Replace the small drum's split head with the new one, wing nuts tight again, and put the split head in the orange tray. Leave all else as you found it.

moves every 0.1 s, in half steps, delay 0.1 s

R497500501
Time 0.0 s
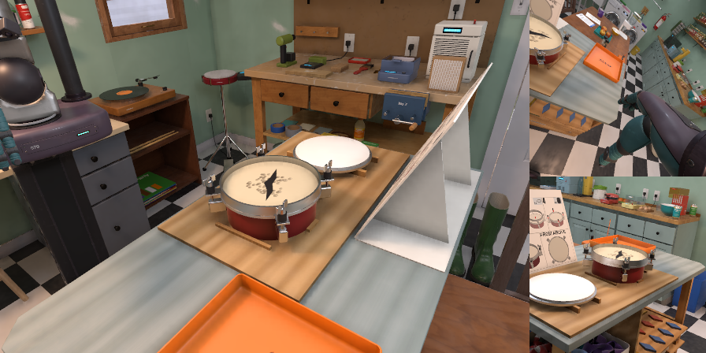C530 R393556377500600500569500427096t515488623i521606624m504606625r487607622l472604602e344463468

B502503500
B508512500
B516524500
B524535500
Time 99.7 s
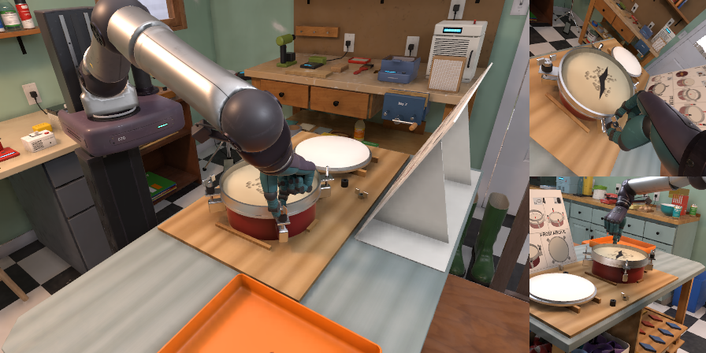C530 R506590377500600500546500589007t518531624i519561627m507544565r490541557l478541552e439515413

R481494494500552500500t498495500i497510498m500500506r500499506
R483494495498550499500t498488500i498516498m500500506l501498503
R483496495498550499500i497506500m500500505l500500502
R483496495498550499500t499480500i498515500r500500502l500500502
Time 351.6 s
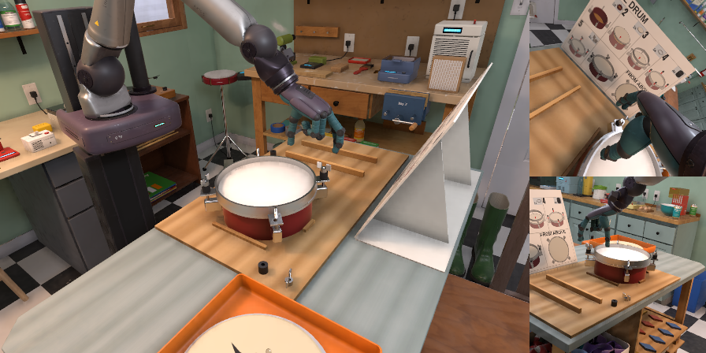C530 R526582426500600500594500465087t515497625i524599626m506600625r490540566l479539560e434477462

R466500585501452498500i500492499m500495500r500500501
R464500585501452498500t500504500i500494500m500495500
R464502585501452498500i500496500m500495500
R464500585500452500500t500509500i500495500
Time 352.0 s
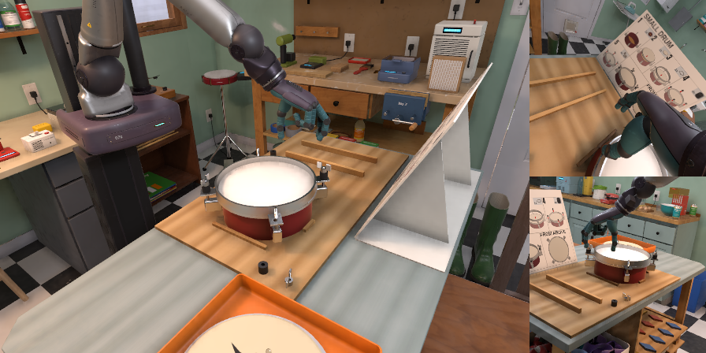C530 R520582440500600500600500492074t515502625i524589625m506592625r490540566l479539560e426474455

R464500585500452500500t500504500m500495500
R463502582502452501500t500508500i500496500m500495500
R463502582502452501500t500503500i500495500m500495500
R465502581502452501500t500508500i500490500m500490500
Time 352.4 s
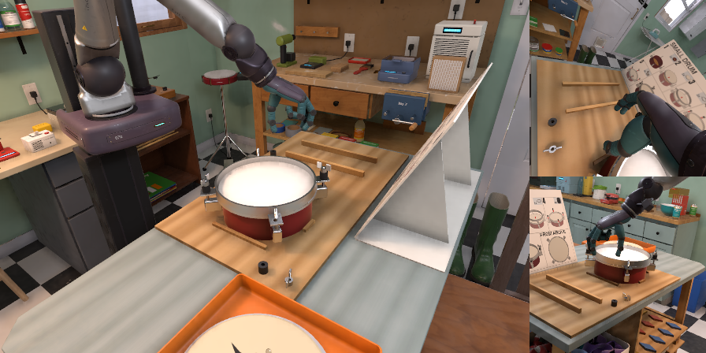C530 R514583455500600499598500519061t515509625i524584625m506585625r490540566l479539560e420474450

R467502582500452500500t500503500i500495500m500495500
R469506578500452500500t500508500i500495500m500495500
R470512570501452498500t500503500i500495500m500495500
R472524558503456499500t500504500
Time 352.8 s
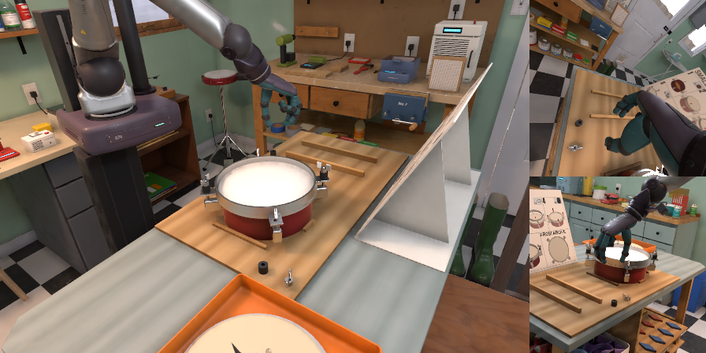C530 R509583468500600499589500546046t515516625i524577626m506577625r490540566l479539560e418476444

R477548547502468501500t500504500i500496500m500495500
R481570536t500502500i500499500m500499500
R488584525t500507499i500496499m500497499r500500499l500500498
R492584514t500503500i500498500m500498500r500500499l500500499
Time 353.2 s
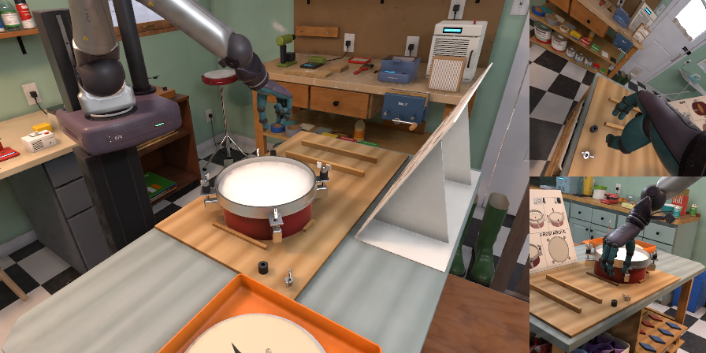C530 R505590476500600500578500563036t515521625i524571626m506572625r490540566l479539560e421481438

R494568504t500508498i500496499m500496499r500500498l500500499
R495548502t499499500i500502500m500501500r500500501l500500501
R496526500i500502500
R496512500m500502501
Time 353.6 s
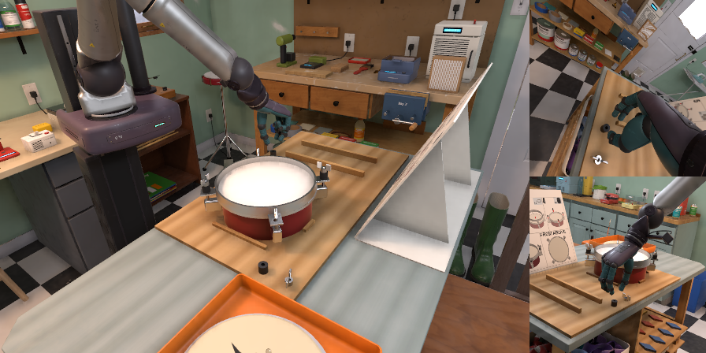C530 R505603478500600500578500563027t515527624i524568625m506569625r490540565l479539559e429487433

hold
Rt500499500
hold
hold
R498512499
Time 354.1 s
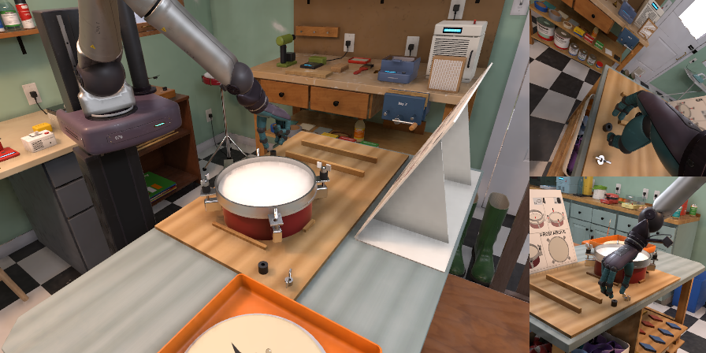C530 R504604478500600500578500563033t515523624i524571625m506571626r490540566l479539560e430489433

R496526499
R496536499
R496536500
R497530501
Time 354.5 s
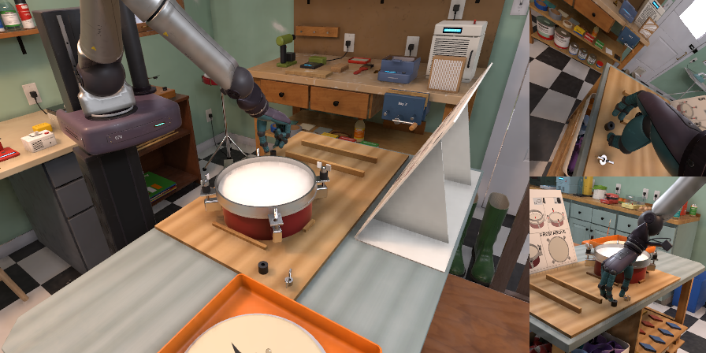C530 R504608478500600500578500563033t515523624i524571625m506571626r490540566l479539560e432491431

R497522501
R497514501
hold
hold
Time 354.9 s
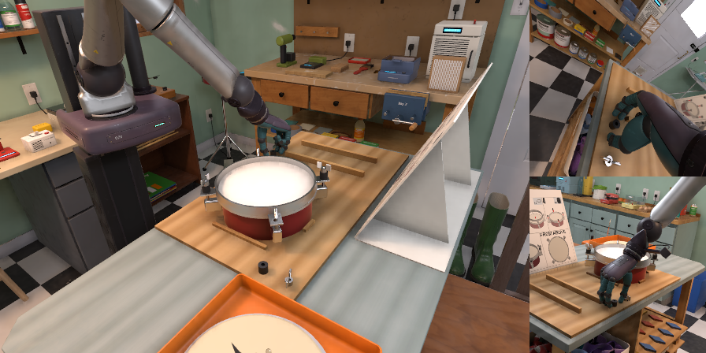C530 R504612478500600500578500563033t515523624i524571625m506571625r490540566l479539560e434494430

Rt500506500i500495500m500494500
Rt500512500i500489500m500488500
Ri500489500m500488500
Rt501502500i500499500m500498499
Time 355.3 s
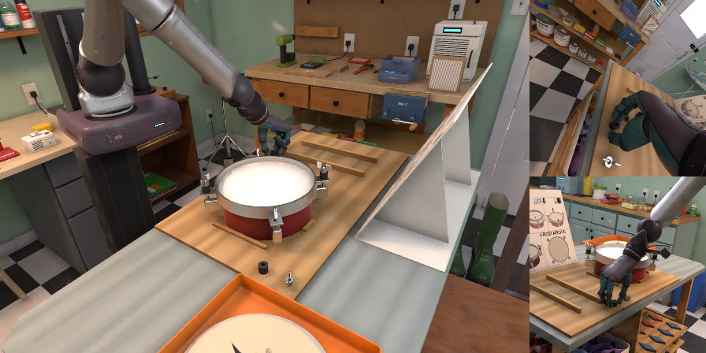C530 R505612478500600500578500563020t515529625i524563625m506564626r490540566l479539560e434494430

Rt501509498i499497499m500497498r500500498l500500499
Rt502514496i499494498m500495497r500500497l501500497
Rt502516495i499492498m500492498r500500497
Rt501513496r500500497l501501497
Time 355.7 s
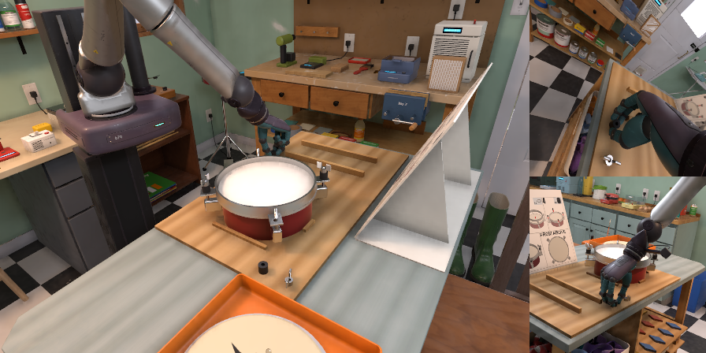C530 R504612478500600500578500563011t515533624i523560625m506559624r490540564l479539558e434494430

Rr500500497l501500497
R497488501i499494498r500500497l500500498
R497464501r500500497l500500498
R496430500t501510497i499495498m500497498r500500497l500500498
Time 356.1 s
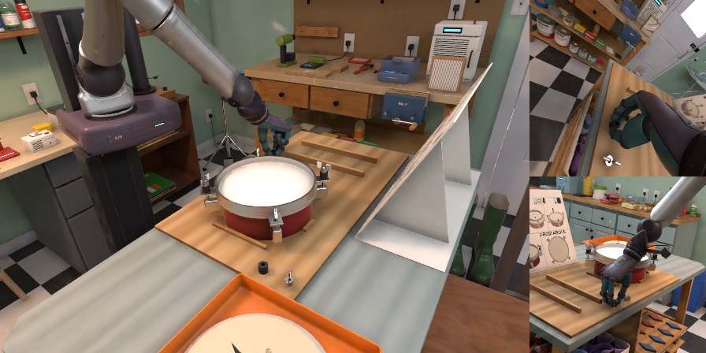C530 R504612478500600500578500563010t515534624i523560625m506558624r490540561l479539555e434494430

R496396500t501508498i499496499m500498499l500501498
R494380498r500501498l500501498e429426549
R493376491m499497499
R490394472500508500500t501510497i499494498m499496498l500501499
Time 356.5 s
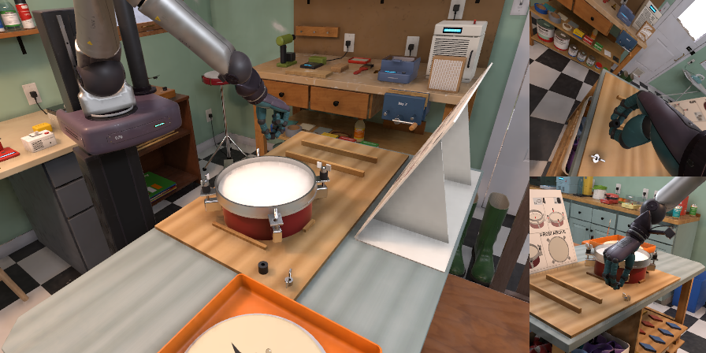C530 R504595478500600499578500563011t515534624i523560625m507559624r491540558l479540552e426485435

R482422448500522500500t501511497i499493498m500495498r499501499l500501499
R475454423500536500500t501512496m500495498
R470478402502546501500i499492497r499501499l500501499
R468492388500548500500r500502499
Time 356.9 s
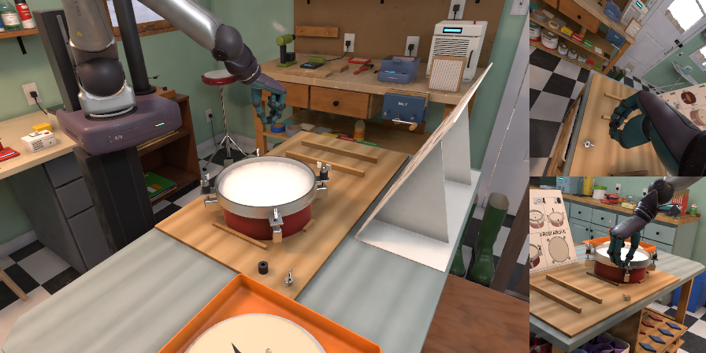C530 R502583469500600499585500552010t515534624i523560625m506558624r490541557l478541551e413476442

R466498381500550500500
R465500384500548500500
R467502394500544500500
R473508416500534500500
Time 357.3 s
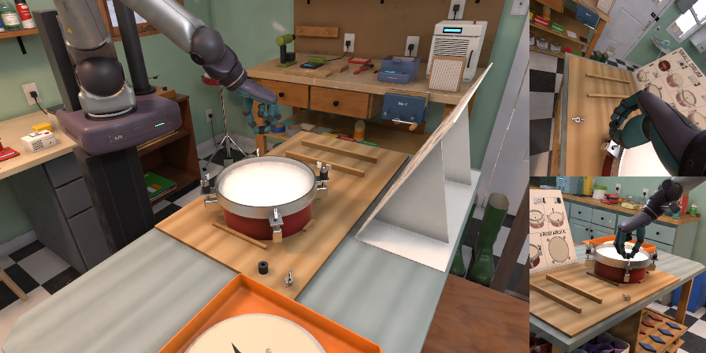C530 R497583449500600500596500526010t515534624i523560625m506558624r490543556l478542551e405473443

R486518445498522499500
R492522471
hold
hold
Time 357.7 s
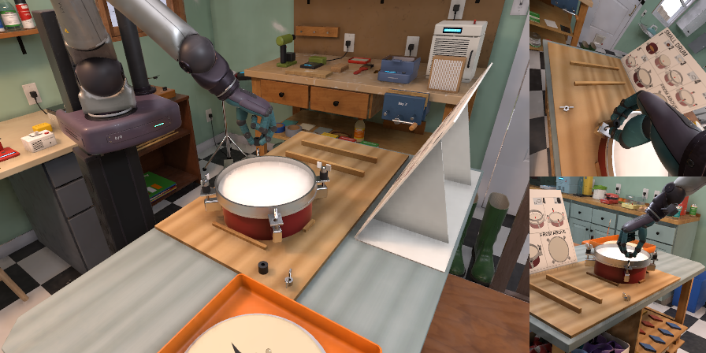C530 R495585440500600500599500514010t515534624i523560625m506558624r490543556l478542551e403473442

R497500501500500500500
hold
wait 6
R497502501
R497506501
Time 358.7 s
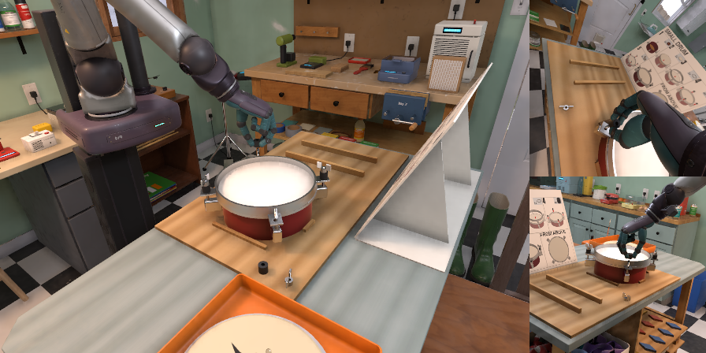C530 R495586440500600500599500514010t515534624i523560625m506558624r490543556l478542551e404474442

R497510501
R497512501
R497512501
R497512501t500512497i499493498m500495498
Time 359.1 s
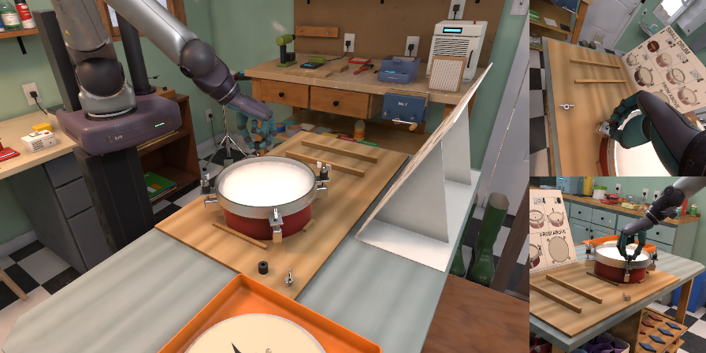C530 R495588440500600500599500514010t515534624i523560625m506558624r490543556l478542551e405475441

R498514499
R498514499
R498514499
R497514501
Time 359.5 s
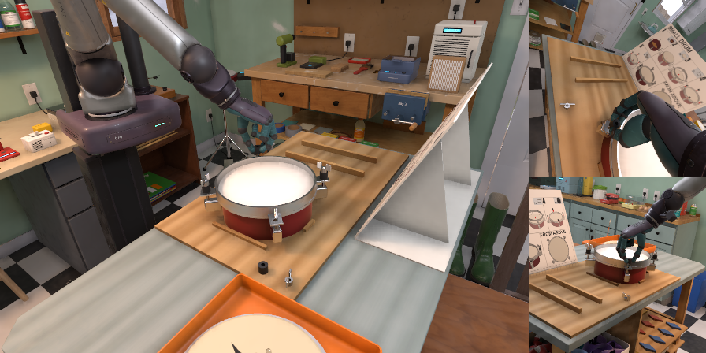C530 R495590440500600500599500514010t515534624i524560625m506558624r490543556l478542551e406476439

R497514501
R497514501
R498514499
R498514499
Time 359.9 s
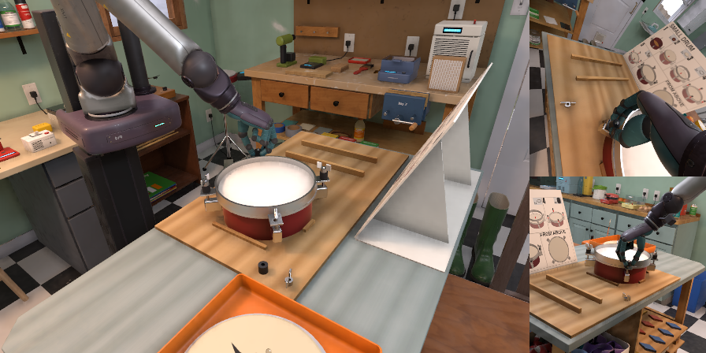C530 R495593440500600500599500514010t515534624i524560625m506558624r490543556l478542551e407477437

R498512499
hold
R497498501
hold
hold
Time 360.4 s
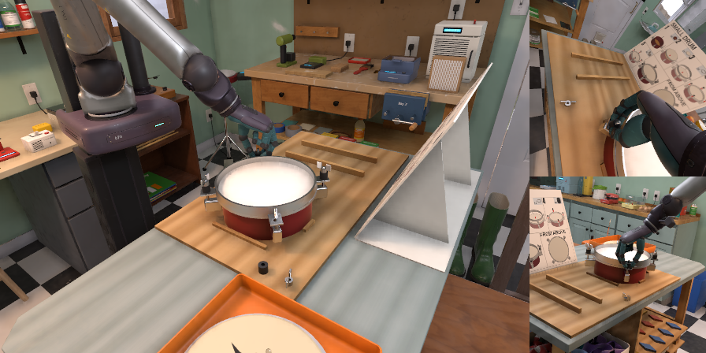C530 R495594440500600500599500514010t515534624i524559625m506558624r490543556l478542551e408478435

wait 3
Rt501511496
Rt500505498i499497499m500498499
Rt500499500i500501500m500501500
Rt500498500i500503500m500503500
Rt500496500i500505500m500505500
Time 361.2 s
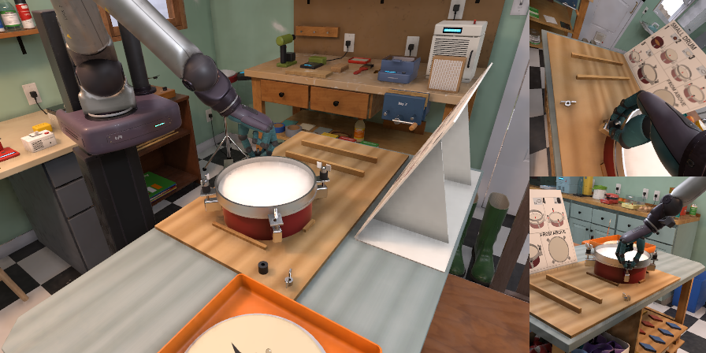C530 R495594440500600500599500514011t515533624i523560625m506559624r490543556l478542551e408478436

R497498501t500491500i500509500m500510500r500499502l500499501
Ri500507500m500508501r500498506l501498505
Rt500495500r500499504l500498504
Rm500502501r500497504l501498504
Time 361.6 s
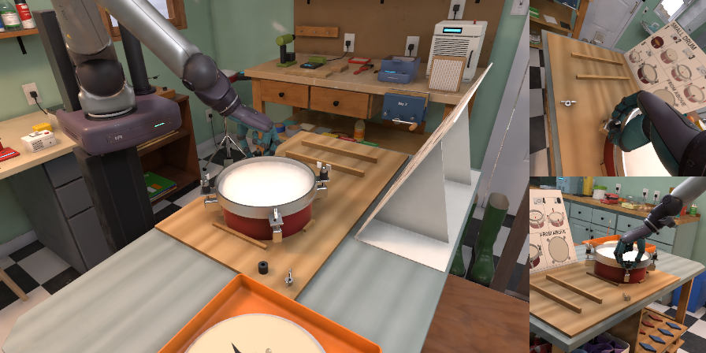C530 R495594440500600500599500514028t515525624i524568625m506568624r490542558l478541552e408478436

R497488501t500499500i500501500r500498504l500499504
R498472499m500501500
R497452503m500501500l500501503
R498438510r500500502l501500502
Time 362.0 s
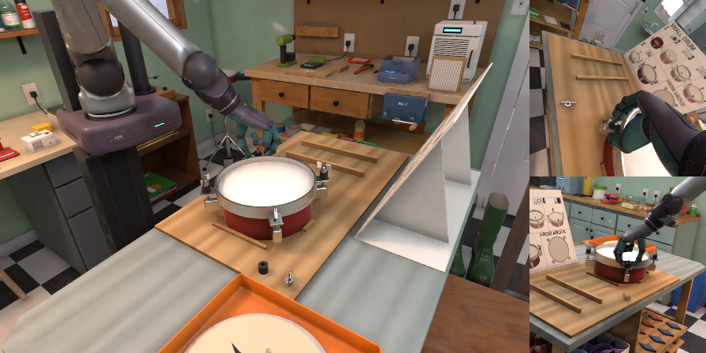C530 R495593440500600500599500514031t514524624i524570625m506570625r490539564l478539558e407477437

R497442525500492500500
R500458539500478500500t501501500i500499500m500499500r500501501
R501478552500466500500t501504499m500498499
R504490564500458500500t500501500i500500501m500499500
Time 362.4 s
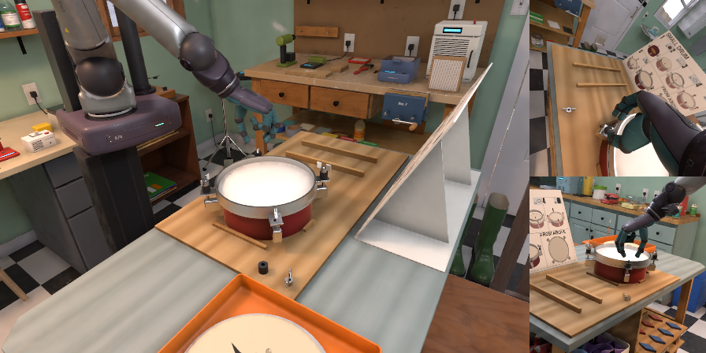C530 R495584443500600500598500518032t515524624i524570625m506570625r490539566l479539560e403473443

R504498575500456500500t500503500i500499500m500499500
R504502581500454500500t500499500i500499500
R504510577502454501500
R503516568500454500500t500499500
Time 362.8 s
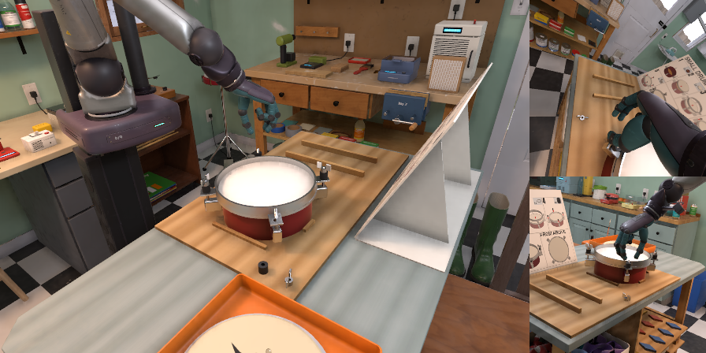C530 R496583455500600499591500541028t515526624i524569625m506569625r490540566l479539560e404475440

R501536556502462501500
R501558546501476498500
R500574532
R498580521
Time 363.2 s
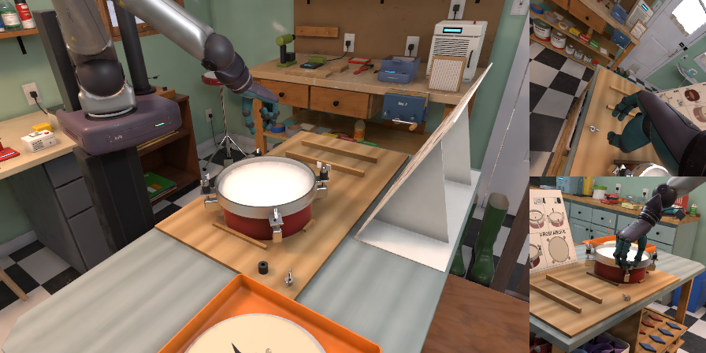C530 R496588465500600500579500561028t515525624i524569625m506568625r490540566l479539560e410480434

R496570509500498500500
R494554504
R496532500
R496516500
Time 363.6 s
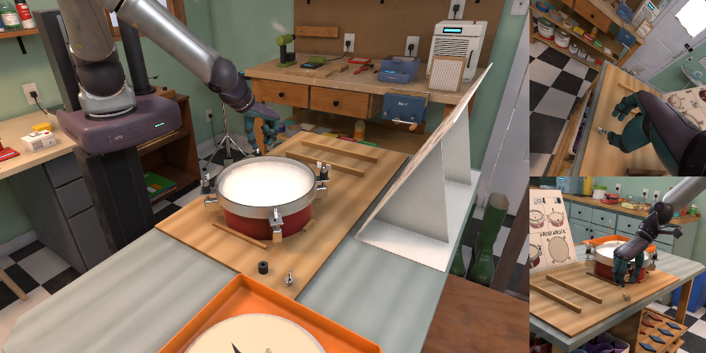C530 R496600467500600500578500562028t515525624i524569625m506568625r490540566l479539560e417486428

hold
hold
hold
R496512499500502500500t500501500
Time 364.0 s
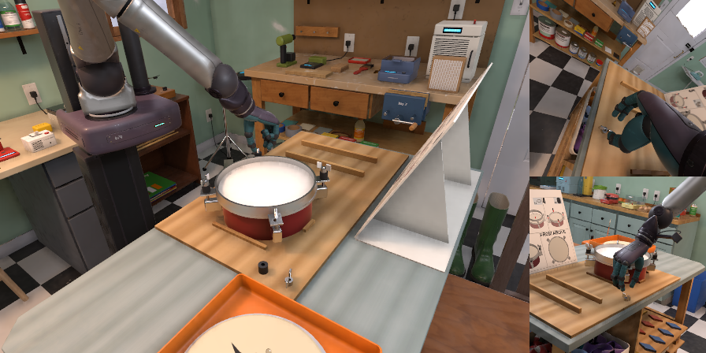C530 R496603467500600500578500562028t515525624i524569625m506568625r490540566l479539560e419488427

R494526498500504500500t500505499i500497499m500497499r500500499l500500499
R492534499t500502500i500499500m500499500r500500501
R492534499t500506499i500497499m500497499r500500499l500500498
R494528500t500497501i500502501m500501501r500500501l500500501
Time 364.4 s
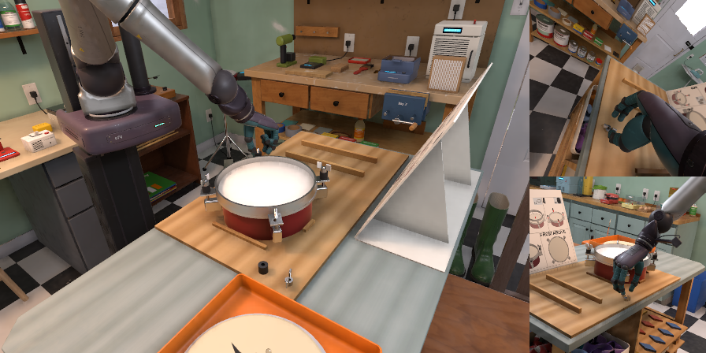C530 R496607467500600500579500561024t515528624i524567625m506567625r490540566l479539559e420490425

R496522500t500498501i500500501l500500501
R497514501
Rt500499500
hold
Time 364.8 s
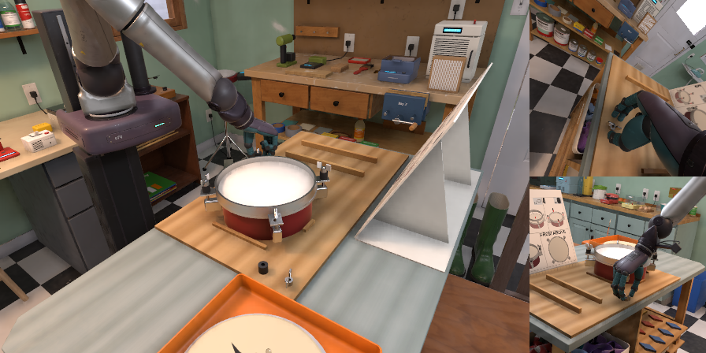C530 R495611467500600500579500561026t515527625i524567626m506567626r490540566l479539560e422493423

Rt500506500i500493500m500495500
Rt500505500
Rt500505500i500493499m500494499
Rt500504500i500493500m500494500
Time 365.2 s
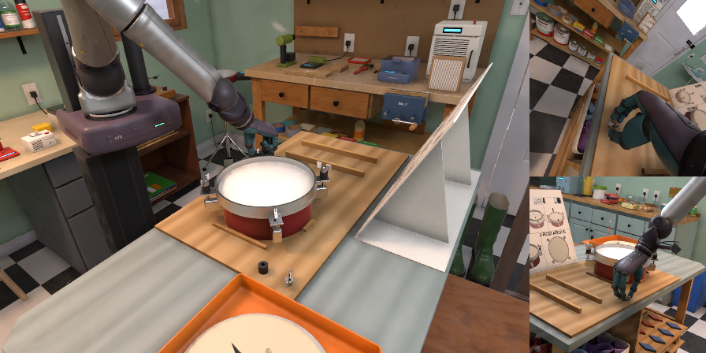C530 R495611467500600500579500561016t515531624i524561626m506563626r490540566l479539560e422493423

Rt500504500i500494500m500495500
Rt500504500i500494500m500495500
Rt500505500i500494499m500495500
Rt500505500m500495500
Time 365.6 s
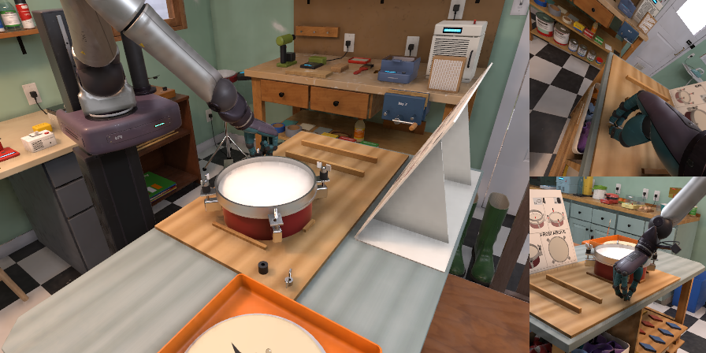C530 R495611467500600500579500561005t515535624i524554626m506557625r490540566l479539560e422493423

Rt500499500m500495500
Rt500504499m500499499
Rt501510496i498496498m500497497r500500497l500501498
Rt501514496i498494498m499496497l501500497
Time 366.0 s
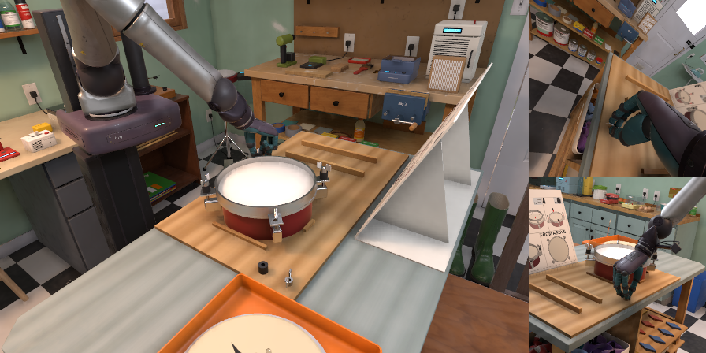C530 R495611467500600500579500561001t515536625i524552625m506554625r490540566l479539560e422493423

Rt501509497i499495498r500500497l501501497
Ri499494498r500500497l501501497
Rm500495498r500500497
R498488499i498494498m500496498r500500497l500500498
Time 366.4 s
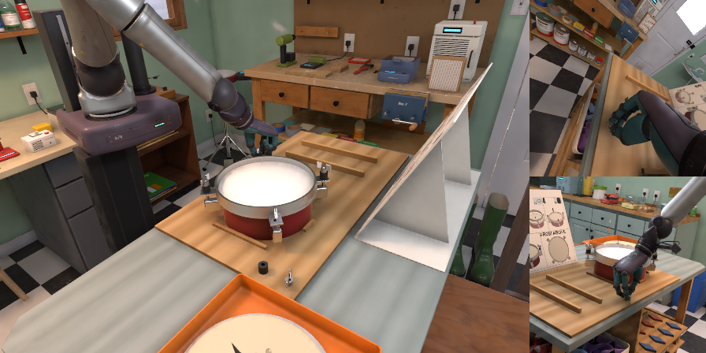C530 R495611467500600500579500561000t515539624i524551625m506553625r490540562l479540556e422493423

R498468499r500500497l500500498
R497440501
R497414503r500501497l500501498
R497394501
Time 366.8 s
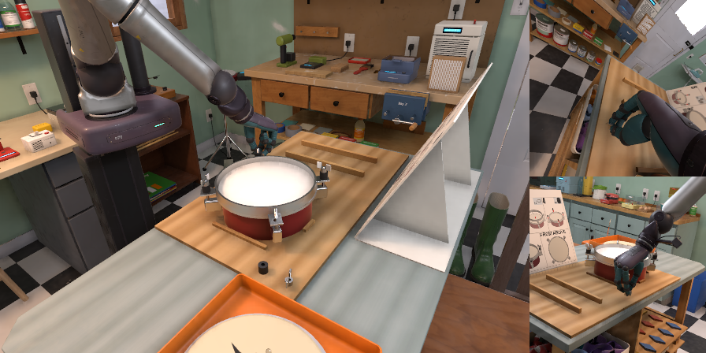C530 R495605467500600500579500561000t515538624i523551625m506553625r490540559l479540553e420490425

R497380497
R497386475t502510497r499501499l500501499e432446550
R497406443500496500500t502511496i498493497m500495498e439468527
R497436410500494500500t502512496i498492497r499501499
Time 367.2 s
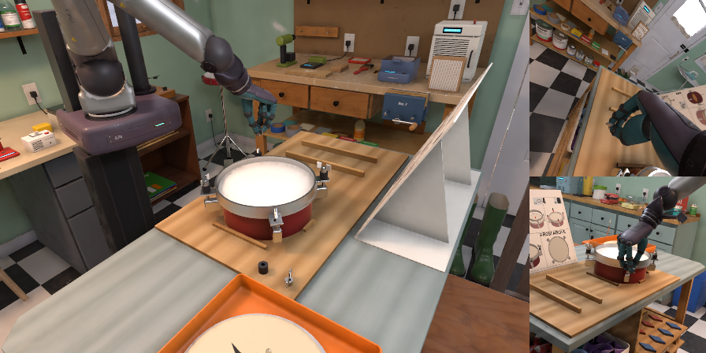C530 R495586465500600499579500561000t515539624i523551625m506553625r490541557l478542552e409479434

R496464391502492501500r500502499l500500499
R496486393502492501500t502512496m500494497
R495502405500492500500t502508498i499494498m500496499
R496512429500494500500
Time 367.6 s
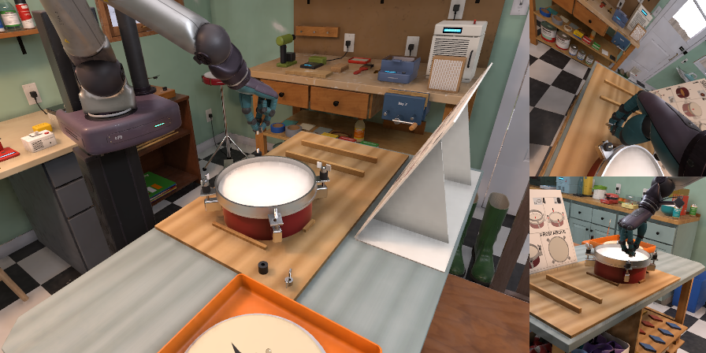C530 R495580448500600500577500564000t515539624i523550625m507553625r490543556l478542551e403480431

R496522457m499496498
R496520479
R497514492
hold
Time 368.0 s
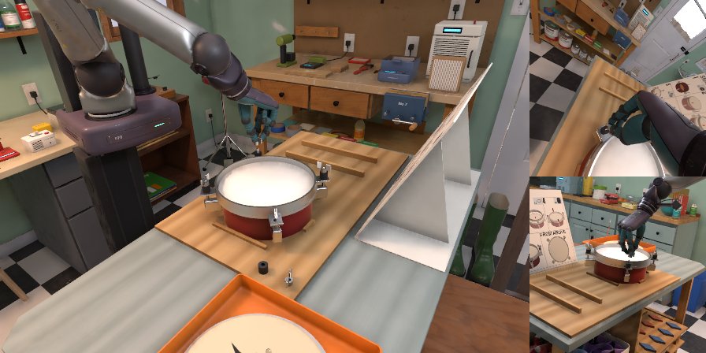C530 R495583441500600500575500566000t515538624i524550626m506552625r490543556l478542551e402484426

hold
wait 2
R499504502
R499508502
R499512502
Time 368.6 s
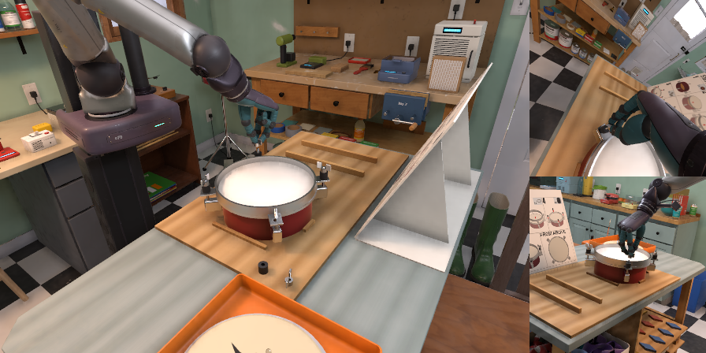C530 R495584440500600500575500566000t515538624i524550626m506552625r490543556l478542551e403485425

R499514502i498494497m500498499
R497514501
R497514501
R497510501
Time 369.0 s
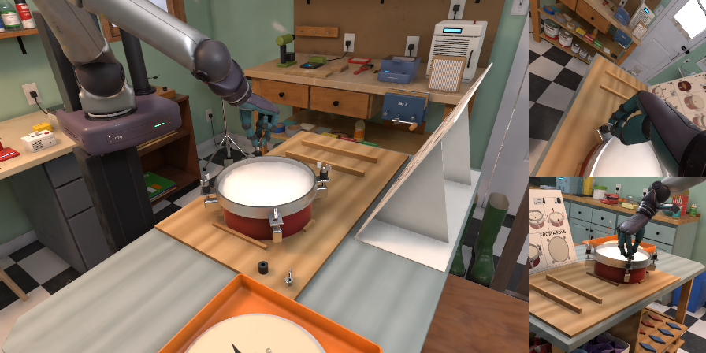C530 R495586441500600500575500566000t515538624i524550625m506553625r490543556l478542551e404486424

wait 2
R497498501t502509497i497493497m500496498
hold
Ri497492497
hold
